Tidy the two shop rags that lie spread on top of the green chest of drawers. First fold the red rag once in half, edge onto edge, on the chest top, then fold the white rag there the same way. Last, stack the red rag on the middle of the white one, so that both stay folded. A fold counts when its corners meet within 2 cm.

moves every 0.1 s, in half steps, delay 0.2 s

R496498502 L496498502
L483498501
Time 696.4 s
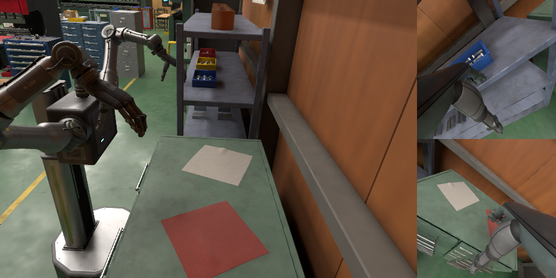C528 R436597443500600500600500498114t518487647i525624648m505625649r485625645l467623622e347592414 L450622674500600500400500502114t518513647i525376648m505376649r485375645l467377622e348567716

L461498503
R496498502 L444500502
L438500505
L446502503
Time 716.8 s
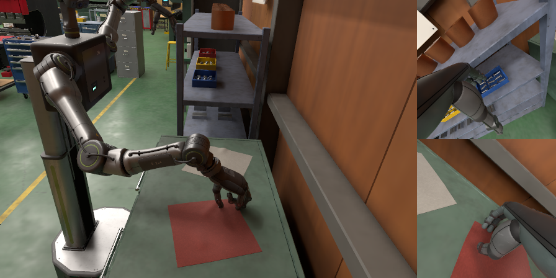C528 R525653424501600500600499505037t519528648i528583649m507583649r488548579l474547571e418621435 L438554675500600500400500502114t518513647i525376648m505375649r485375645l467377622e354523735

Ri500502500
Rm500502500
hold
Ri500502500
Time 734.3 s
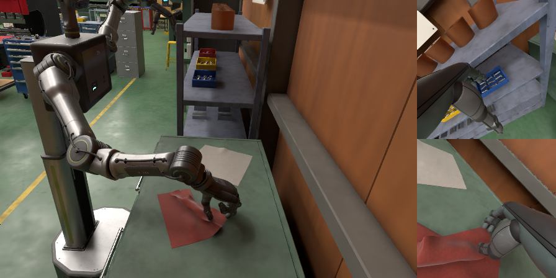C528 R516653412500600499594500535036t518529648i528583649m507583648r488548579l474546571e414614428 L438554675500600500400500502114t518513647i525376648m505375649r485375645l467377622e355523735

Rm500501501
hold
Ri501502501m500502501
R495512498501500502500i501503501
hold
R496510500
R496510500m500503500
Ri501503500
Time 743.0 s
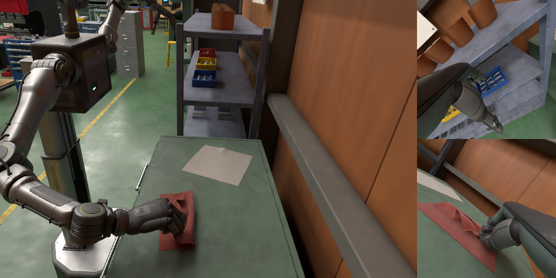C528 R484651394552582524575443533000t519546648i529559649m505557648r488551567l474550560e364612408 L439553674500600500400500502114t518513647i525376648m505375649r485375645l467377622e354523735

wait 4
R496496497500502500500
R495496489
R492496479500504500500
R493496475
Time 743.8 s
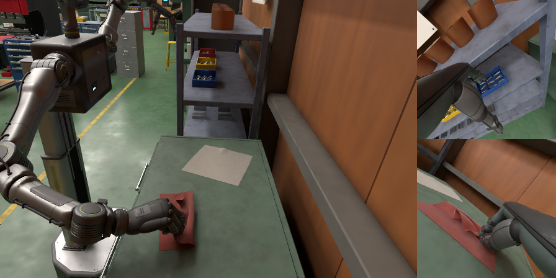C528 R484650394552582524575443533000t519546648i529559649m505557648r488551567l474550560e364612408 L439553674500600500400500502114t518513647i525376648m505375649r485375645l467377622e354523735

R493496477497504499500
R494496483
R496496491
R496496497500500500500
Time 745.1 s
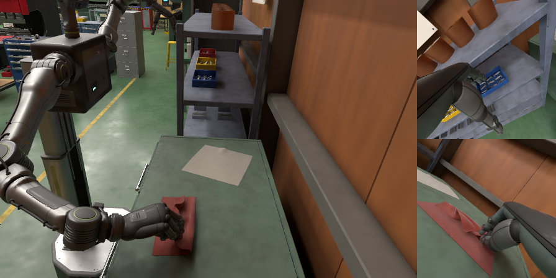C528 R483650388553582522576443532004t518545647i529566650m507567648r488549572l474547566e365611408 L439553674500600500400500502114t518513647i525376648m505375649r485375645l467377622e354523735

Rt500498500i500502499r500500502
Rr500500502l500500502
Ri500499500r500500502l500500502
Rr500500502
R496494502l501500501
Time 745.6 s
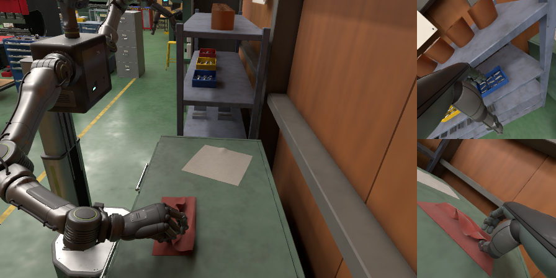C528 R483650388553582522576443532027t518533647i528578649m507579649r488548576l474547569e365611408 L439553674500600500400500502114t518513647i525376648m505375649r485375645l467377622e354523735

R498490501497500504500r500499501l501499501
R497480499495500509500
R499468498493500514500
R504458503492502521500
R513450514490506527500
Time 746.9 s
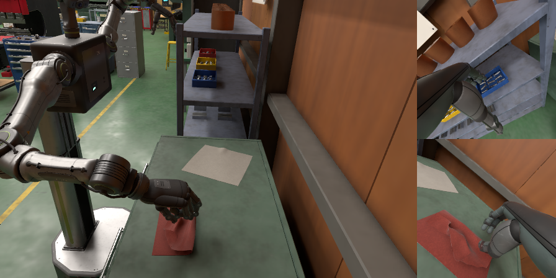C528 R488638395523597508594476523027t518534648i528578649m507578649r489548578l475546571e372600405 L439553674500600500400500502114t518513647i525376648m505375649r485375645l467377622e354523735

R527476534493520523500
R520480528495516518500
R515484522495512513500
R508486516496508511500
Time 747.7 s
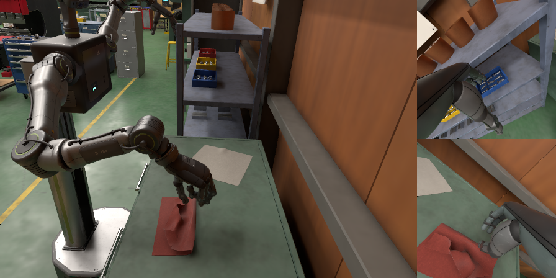C528 R496632404501600500600499504027t518534647i528578649m507578649r489548578l475546571e389603411 L439553674500600500400500502114t518513647i525376648m505375649r485375645l467377622e355524735

R493502499500494500500t500497500i500503500m500502500
R489506494500484500500t500496500i500504500m500503500
R483514488500474500500i500503500
R479518483500466500500
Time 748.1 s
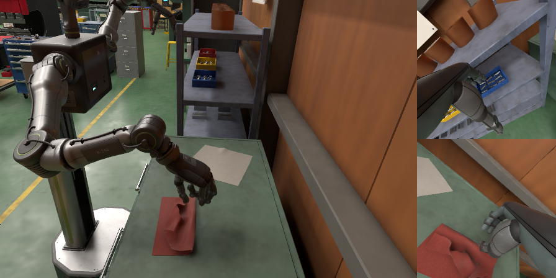C528 R496632404500600500600500505028t518533648i528579649m507579649r489548578l475546571e390603411 L439553674500600500400500502114t518513647i525376648m505375649r485375645l467377622e355524735

R475522481500460500500
R473524480501456502500
R473526480501454502500
R475526481501454502500
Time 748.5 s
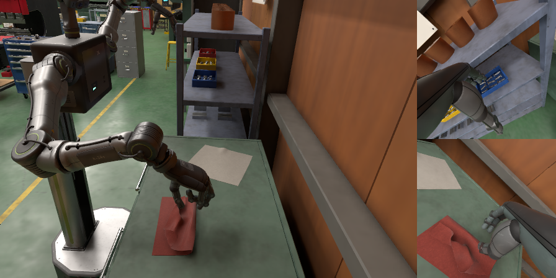C528 R493635402500600500598500522034t518530648i528581649m507581649r489548578l475546571e389603410 L439553674500600500400500502114t518513647i525376648m505375649r485375645l467377622e354523735

R476524482500454500500
R480520485498454501500
R479520488498458501500
R481522489498464501500
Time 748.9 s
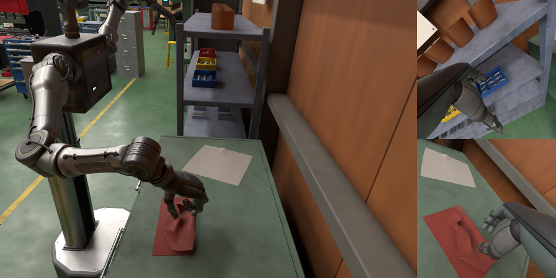C528 R489640398499600500588501547034t518530648i528581649m507581649r489548578l475546571e392603411 L439553674500600500400500502114t518513647i525376648m505375649r485375645l467377622e354523735

R482534491501476502500
R487544491
R489542496
R494532496498500501500
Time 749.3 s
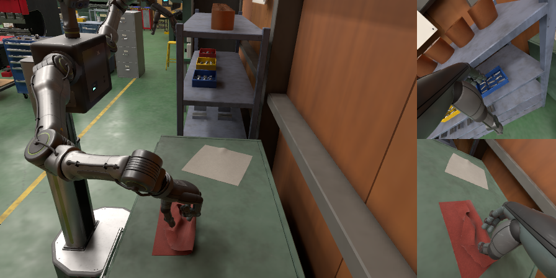C528 R486644396499600499576501565034t518530648i528581649m507581649r489548578l475546571e396603413 L439553674500600500400500502114t518513647i525376648m505375649r485375645l467377622e355523735

R496516500
hold
hold
hold
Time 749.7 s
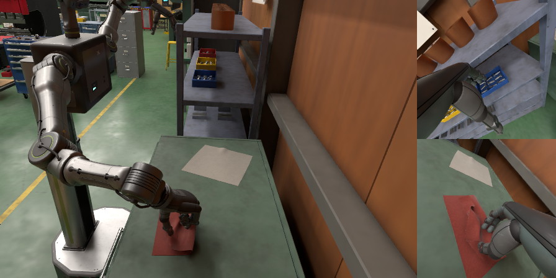C528 R485651395498600499574502567034t518530648i528581649m507581649r489548578l475546571e397606414 L439553674500600500400500502114t518513647i525376648m505375649r485375645l467377622e355524735

hold
R497500504
R496502502
R496504502
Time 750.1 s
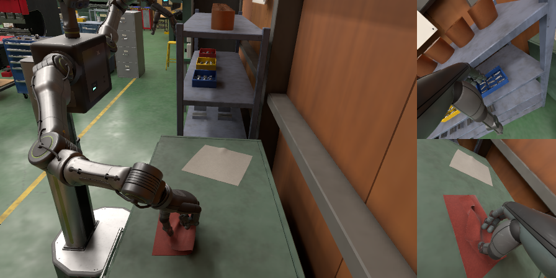C528 R485651395498600499575502567034t518530648i528581649m507581649r489548578l475546571e397606414 L439553674500600500400500502114t518513647i525376648m505375649r485375645l467377622e355523735

R498504501
R499504503
R499504503
R496504502
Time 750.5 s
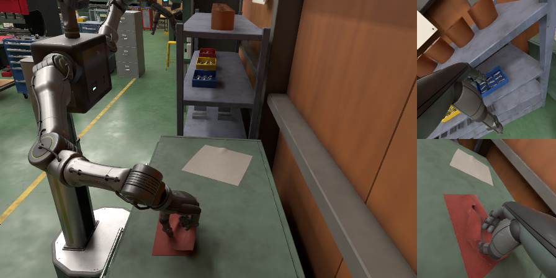C528 R485652395498600499575502567034t518530648i528581649m507581649r489548578l475546571e397606414 L439553674500600500400500502114t518513647i525376648m505375649r485375645l467377622e354523735

R496502502
hold
hold
hold
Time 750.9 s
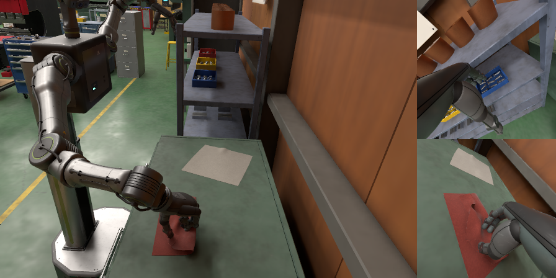C528 R485653395498600499575502567034t518530648i528581649m507581649r489548578l475546571e397607415 L439553674500600500400500502114t518513647i525376648m505375649r485375645l467377622e354523735

hold
R498500501m501501501
R498502501
hold
R496502502
hold
R496504502t500500501
Rm500501500
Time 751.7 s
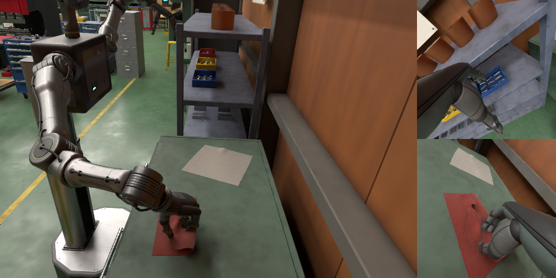C528 R485653395499600499575502567034t518530647i528581649m508581649r489548578l475546571e397607415 L439554674500600500400500502114t518513647i525376648m505375649r485375645l467377622e355523735

Rt501500501
hold
Rm499501500
Ri500501501m499501501
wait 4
Rt501499499
R498504501i501502500
hold
Rm501501500
R496502502500500500500
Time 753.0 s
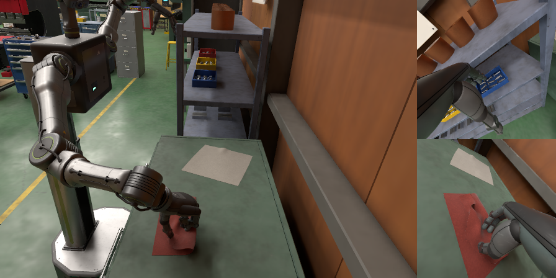C528 R485653395499600499574502567034t518529648i528581649m507582649r489548578l475546571e397607415 L439554674500600500400500502114t518513647i525376648m505375649r485375645l467377622e355523735

Ri500502500
Rt500500501
hold
Rt500502500i500499500m500499500
R497502499t500504499i500497500m500497499r500500499l500500499
R495502498t500496500i500504500m500505500
R494502496t500481501i500519501m500519501r500501500l500501500
R491502495t500472501i500528501m500527501r500500501l500500501
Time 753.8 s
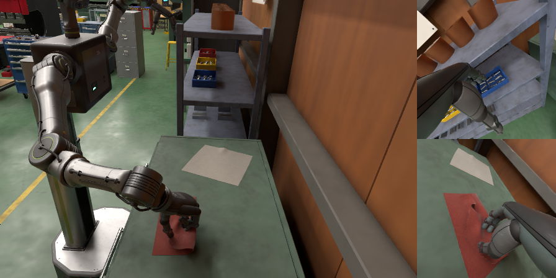C528 R485653395499600499574502567032t518531648i528581649m508581649r489547578l475546571e397607415 L439554674500600500400500502114t518513647i525376648m505375649r485375645l467377622e354523735

R491502495t500474500i500525500m499525500
R491504495t500484499i500518498m499518499
R491504495t500495499i500511498m499511499
R491502495i500502500
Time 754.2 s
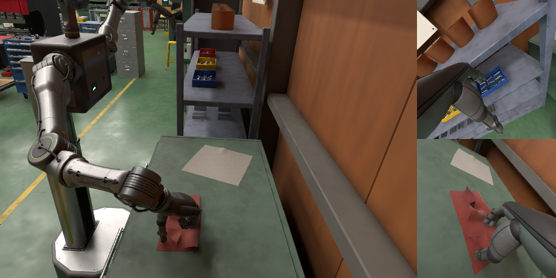C528 R484653394499600499574501567082t518506649i528606650m508605649r489548578l474546571e396607414 L439553674500600500400500502114t518513647i525376648m505375649r485375645l467377622e354523735

R491502495t500501500i500496501m500503500
R489502496m500501500
R489502496m500499501
R489504494i500497500m500497501
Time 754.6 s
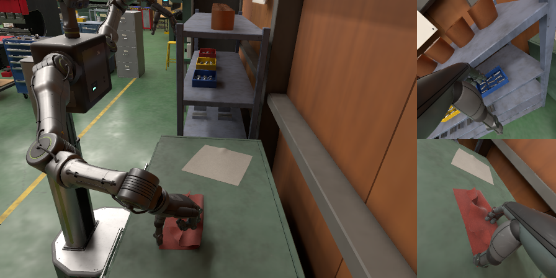C528 R484653393499600499574501567095t518501648i528613649m507616648r489548579l474546571e395607414 L439553674500600500400500502114t518513647i525376648m505375649r485375645l467377622e354523735

R490504493m500496501
R490504493i500497500m501495501
R490506493m501495501
R488506493m500495501
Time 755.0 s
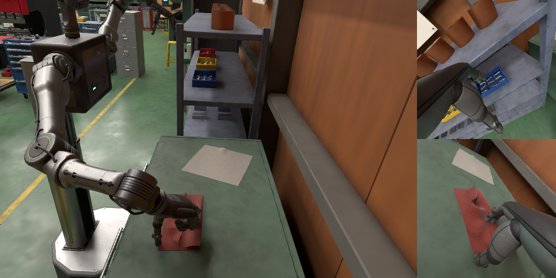C528 R483653393500600500574501567093t518501648i528610649m507615648r489548579l474546571e395606414 L439554674500600500400500502114t518513647i525376648m505375649r485375645l467377622e354523735

R488506493m500495501
R488504493m500494501
R489506492i500501500
R489506492m500495501
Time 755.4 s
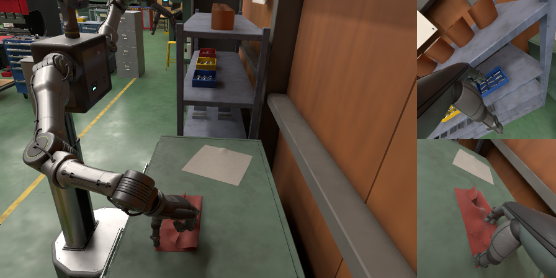C528 R482653392500600500574500567091t518501648i528609649m508612649r489548579l474546571e394606413 L439554674500600500400500502114t518513647i525376648m505375649r485375645l467377622e354523735

R490506493
R491506495
R492506497
hold
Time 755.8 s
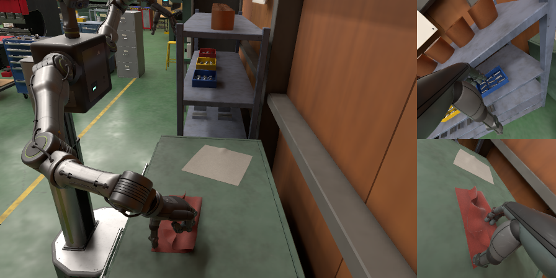C528 R481653391500600500574500567090t518501648i528609649m508609649r489548579l474546571e393606413 L439554674500600500400500502114t518513647i525376648m505375649r485375645l467377622e354523735

hold
Rm499498500
hold
R497496499500500500500t500504500i500496500m500496500
R496492500498500501500t500507500i500493500m500493500
R496488500499502503500t500510500i500490500m500491500
R496482500t500511500i500490500m500490500
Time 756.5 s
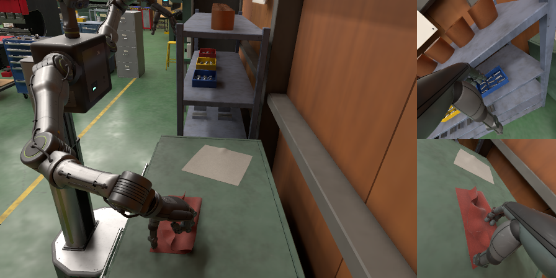C528 R480653391500600500574500567088t518502648i528609649m507608649r489548579l474546571e393606413 L439554674500600500400500502114t518513647i525376648m505375649r485375645l467377622e354523735

R496476502t500511500i500490500m500490500
R497474504t500510500i500489500m500489500
R498474505t500510500i500489500m500489500
R501474506t500509500i500489500m500489500
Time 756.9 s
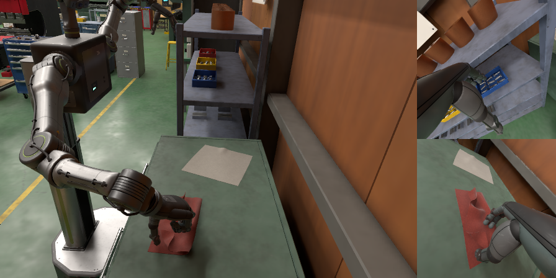C528 R480651390499600500575501566063t518515648i528596649m507595649r489548579l474546571e393604412 L439553674500600500400500502114t518513647i525376648m505375649r485375645l467377622e354523735

R504478509500498500500t500509500i500495500m500495500
R508482512t500504500i500495500m500495500
R511488515500496500500t500503500
R512494516t500499500i500499500m500499500
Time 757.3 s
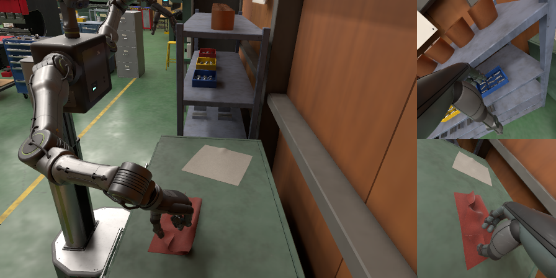C528 R480647391499600499575501566038t518527648i528583649m507582649r489548579l474546571e393603412 L439553674500600500400500502114t518513647i525376648m505375649r485375645l467377622e355524735

R512500516501496497500t500507499i500497499m500497499r500500499l501500499
R512506516501496497500t500501500i500499500m500499500r499500500l501500500
R509510514t500502500i500499500m500499500
R505514511500498500500t500508498i499496499m500496499r500501498l500501498
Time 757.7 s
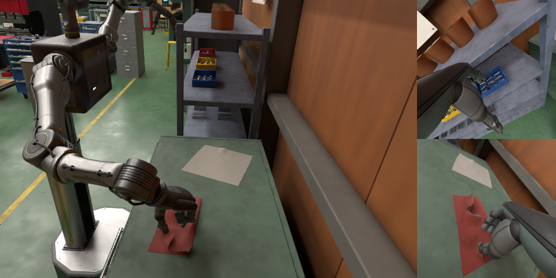C528 R483646393499600500573501568033t518530648i528580649m507580649r489548578l475546571e395603413 L439553674500600500400500502114t518513647i525376648m505375649r485375645l467377622e354523735

R503518507t500501500i500501500m500501500r500501500l500501500
R500518504i500501500r500500501l500500501
R499520503t500496501
R496520502
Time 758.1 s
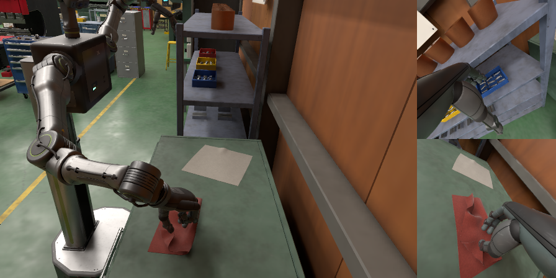C528 R485649395499600500572501569023t518536647i528577648m507577648r488548577l475547570e397605414 L439553674500600500400500502114t518513647i525376648m505375649r485375645l467377622e354523735

R496516502
R496510502
hold
hold
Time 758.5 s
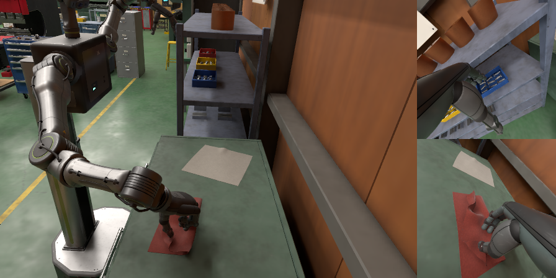C528 R485653395499600500572501569029t518532648i528579649m507580649r488548579l474546571e397606415 L439553674500600500400500502114t518513647i525376648m505375649r485375645l467377622e355523735

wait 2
R499502503i500501501
R499504503
hold
Rt500499501
R496506502i501502501m501500501
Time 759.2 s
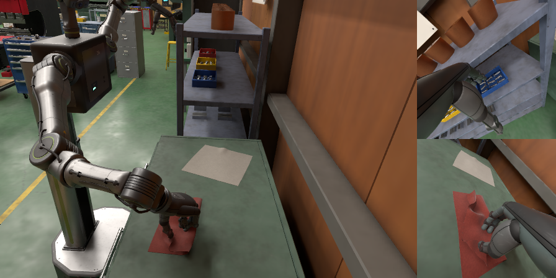C528 R485653395500600500572500569029t518532648i528578649m507579649r488548579l474546571e397607415 L439553674500600500400500502114t518513647i525376648m505375649r485375645l467377622e355523735

Rt500499500
hold
Ri501503500m500501500
hold
Ri501504500
hold
Rt500498500i500506501m499504501
R495504498t500494500i500509501m499508501
R494506496t500489500i500514500m499512500
R493506494t500484500i500518500m500516500
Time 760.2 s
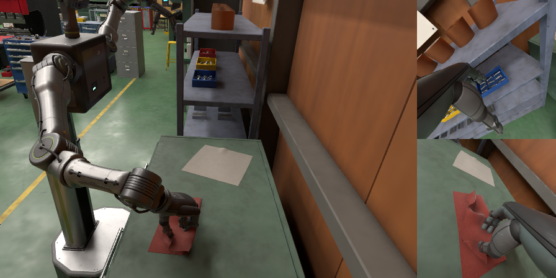C528 R485653395500600500572500569031t518531648i529580649m508580649r488548579l474546571e397607415 L439554674500600500400500502114t518513647i525376648m505375649r485375645l467377622e355523735

R493504494t500481500i500520499m500518500
R491504495t500477500i500521499m500520500
R491504495t500474499i499520498m500520499
R489504494t501473498i500509500m500522499
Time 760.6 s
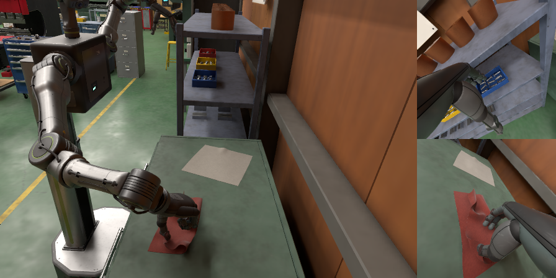C528 R484653394500600500572500569055t518522647i528596649m507594648r488548579l474546571e397607415 L439554674500600500400500502114t518513647i525376648m505375649r485375645l467377622e354523735

R489504494t501475497i500504501m500520499
R490504493t501477496i501504501m500516499
R491504495t500482497i500506501m500510500
R491506495t500490498m500496502
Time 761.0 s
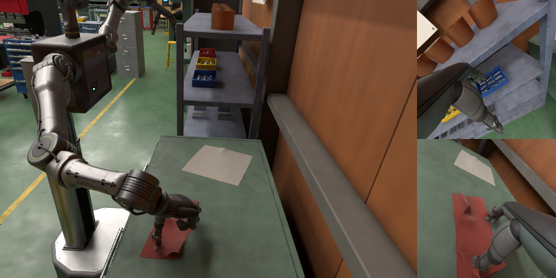C528 R483654393499600500572501569102t518495646i528613648m507617647r488548579l474546571e396606414 L439554674500600500400500502114t518513647i525376648m505375649r485375645l467377622e354523735

R491504495t499508503i500499501m500495502
R491504495t500523506i500491501m500491502r500500498l501500498
R490506493t500531505i500486501m500488501r500500496l501500497
R489506494t500507501i500499500m500496501r500500501l501500500
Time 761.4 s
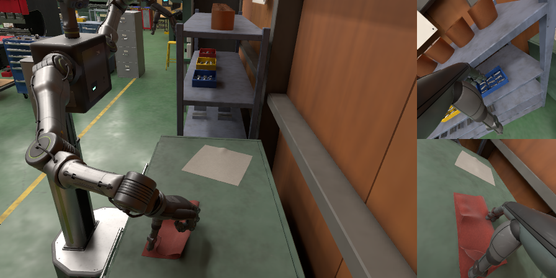C528 R482654392500600501572499569114t518481644i528619649m507623648r488548579l474546571e395606414 L439553674500600500400500502114t518513647i525376648m505375649r485375645l467377622e354523735

R489508494t501500500i500501500m500499500r500500502l500500501
R490508493t501506500i500496500m500495500r500501500l500501500
R490506493t501512501i500491500m501492500r500500496l500500497
R490506493t500509500i500494500m501494500l501500497
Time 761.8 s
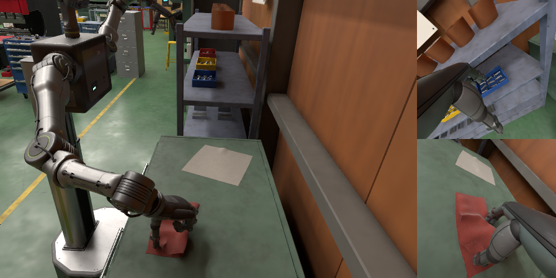C528 R481654392500600500572500569098t518499649i528613650m507616649r488548578l475546570e395606413 L439554675500600500400500502114t518513647i525376648m505375649r485375645l467377622e355523735

R490508493t500504500i500496500m500497500r500500497l501501497
R490508493r500500497l501501497
R490506493i500497500m500498500r500500497
R489506492t500499500i500497500r500501498l500500498
